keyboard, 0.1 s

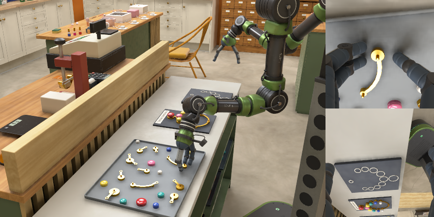R 391 615 2105, -8 97 -25, 95 0 -32, 126, tips 0 -75 146, 12 74 147, -12 74 147. L 85 766 1181, 0 100 0, -51 0 -86, 36, tips 0 27 146, 12 -26 146, -12 -26 147. Base. Camera 1608, 0 41 91, 100 0 0

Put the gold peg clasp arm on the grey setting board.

L> w1 x4 thumb 0 -4 0 index 0 4 0 middle 0 4 0
